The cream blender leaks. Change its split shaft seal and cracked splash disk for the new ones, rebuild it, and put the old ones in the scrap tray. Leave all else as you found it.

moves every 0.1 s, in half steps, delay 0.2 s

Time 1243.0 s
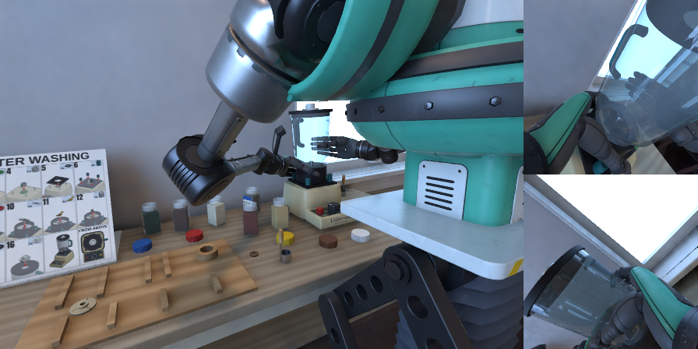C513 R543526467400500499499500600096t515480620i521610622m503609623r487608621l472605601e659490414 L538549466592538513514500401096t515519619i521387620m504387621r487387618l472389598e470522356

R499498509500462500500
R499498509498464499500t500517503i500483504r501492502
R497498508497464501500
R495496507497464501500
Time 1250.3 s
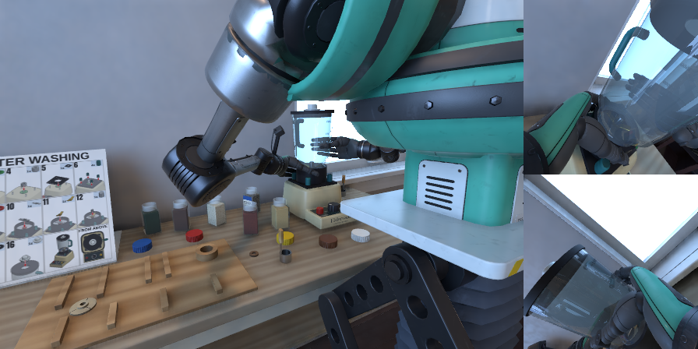C513 R544527467400500505505500600096t515480620i520609622m504609624r488607622l472605601e659493412 L537548465592537513514500401096t514509624i521392623m504396625r487397622l471395601e470522355

R494498491500526500500
R494498491498526499500 Lt501450500l501500500
R494498491498524499500
R496500492500524500500
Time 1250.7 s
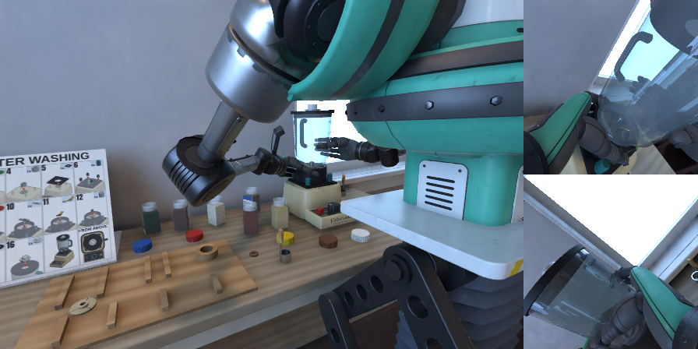C513 R544527466403500524524500597096t515480620i521609622m504609624r488607622l472605601e657496413 L537548465592537513514500401096t514509624i521392623m504396625r487397622l472395601e470522355

R496500492500524500500t499517503i501484504r499492502
R494500491500524500500
R495498494500524500500e471518514
R495498494500524500500
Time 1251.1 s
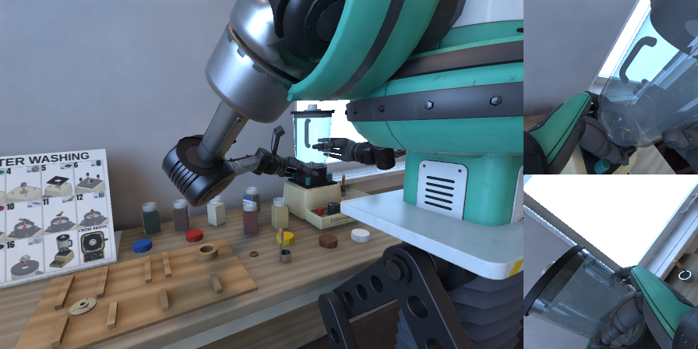C513 R544527465407500538538500593096t515481620i521609622m504609623r488607622l472605601e654500414 L537548465592538513514500401096t514509624i521392623m504396625r487397622l472395601e470522355

R495498494500524500500
R495498494499524502500
R495498494499522502500
R495498497500522500500
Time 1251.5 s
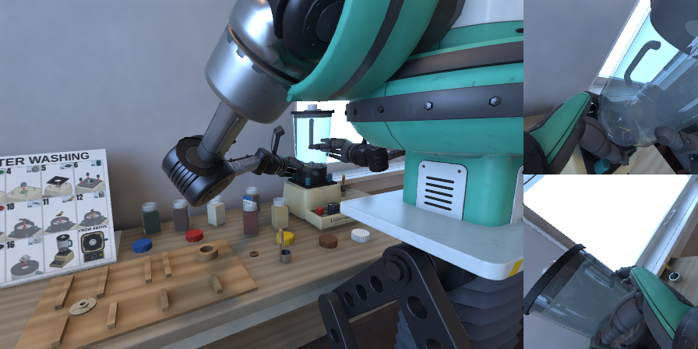C513 R543527464415500552552500585096t515481620i521610622m504609623r487608621l472605601e648504416 L537548465592537513514500401096t514509624i521392623m504396625r487397622l472395601e470522355

R495498497500522500500
R495498497500522500500
R493496495500520500500
R495496497500520500500 Lt501452500m500514501r500509502
